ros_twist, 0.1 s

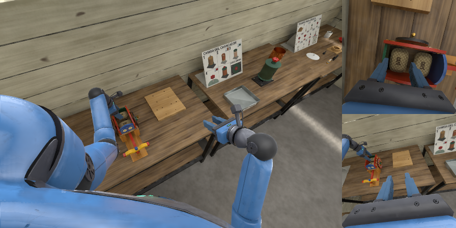R 462 -5 415, 53 63 -57, 77 -64 0, 33. L 500 533 152, 24 -11 -96, -64 -76 -7, 57. Base. Head 21 55. Camera 98 26 941, 53 21 -82, 36 -93 0

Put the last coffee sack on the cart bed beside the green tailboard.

right_twist: {linear: {x: 0.000, y: 0.000, z: 0.000}, angular: {x: 0.00, y: 0.00, z: 0.00}}
right_gripper: {position: 0.033}
left_twist: {linear: {x: -0.021, y: 0.010, z: 0.081}, angular: {x: 0.00, y: 0.00, z: 0.00}}
left_gripper: {position: 0.057}
cmd_vel: {linear: {x: 0.000, y: 0.000}, angular: {z: 0.00}}
head: {pan: 0.00, tilt: 0.00}
